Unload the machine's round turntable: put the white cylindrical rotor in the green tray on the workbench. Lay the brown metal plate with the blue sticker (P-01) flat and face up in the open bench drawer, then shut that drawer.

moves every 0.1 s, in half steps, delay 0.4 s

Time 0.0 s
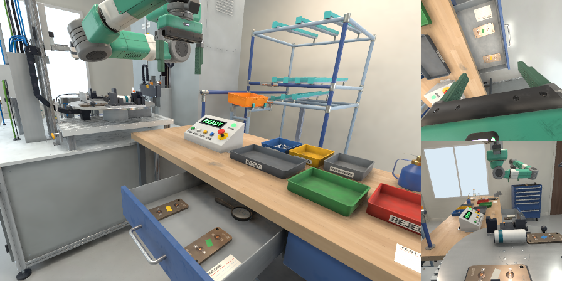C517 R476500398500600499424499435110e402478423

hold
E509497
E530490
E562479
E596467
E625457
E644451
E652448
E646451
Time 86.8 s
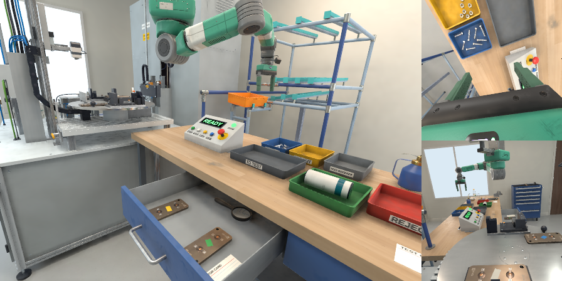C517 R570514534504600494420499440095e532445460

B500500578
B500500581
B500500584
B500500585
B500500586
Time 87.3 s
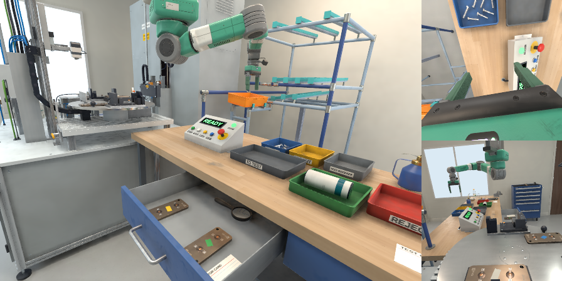C517 R558514560505600495436499423095e537445477

B500500587
B500500588
B500500589
B500500588
B500500588
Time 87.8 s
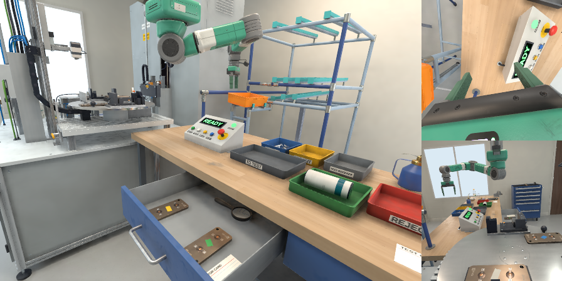C517 R533514589507600496463499407095e539445503

B500500588
B500500585
B500500585
B500500582
B500500580
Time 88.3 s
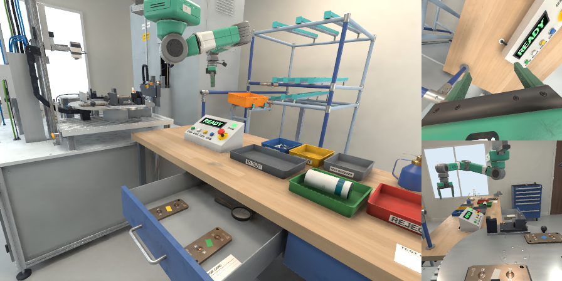C517 R495514611507600499498499400095e530445535

B500500579
B500500575
B500500571
B500500568
B500500563
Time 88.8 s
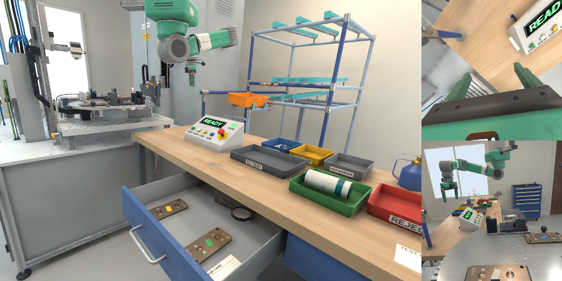C517 R462514618507600501525499403095e518445552

B500500559
B500500554
B500500550
B500500544
B500500539
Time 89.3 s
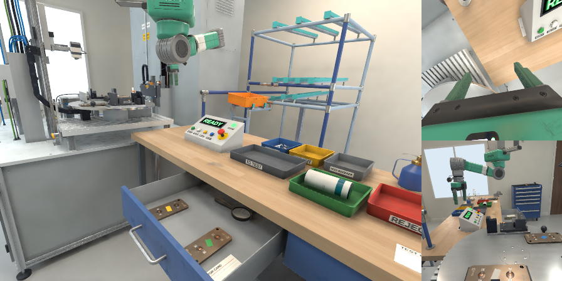C517 R432514616507600503548499412095e502445566

B500500534
B500500528
B500500522
B500500516
B500500511
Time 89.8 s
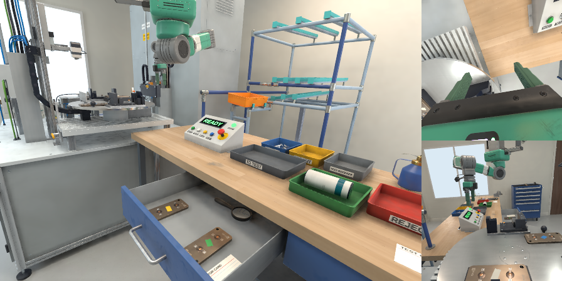C517 R412514610506600504562499422095e489445574

hold
hold
hold
R489500501499500501496
R476498503496500504500
